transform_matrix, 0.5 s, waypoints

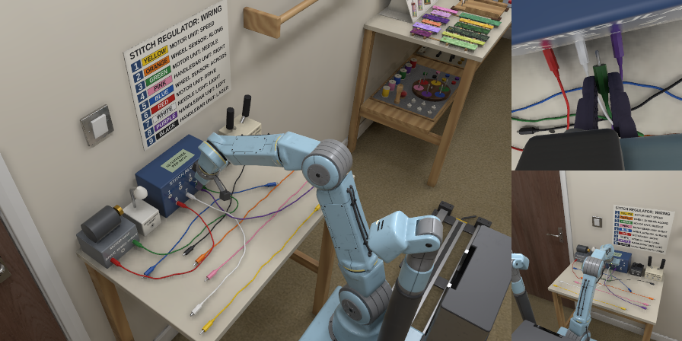R 625 15 930, 40 0 -91, 0 -100 0, 12. Base. Camera -134 749 1939, 44 -59 -67, -80 -59 -1
matrix: 0.914 -0.001 0.405 0.625 0.000 -1.000 -0.003 0.015 0.405 0.003 -0.914 0.930; gripper: 0.012
base: 0.000 0.000 0.000

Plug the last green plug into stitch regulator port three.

matrix: 0.915 -0.002 0.404 0.630 -0.001 -1.000 -0.003 0.016 0.404 0.003 -0.915 0.931; gripper: 0.000
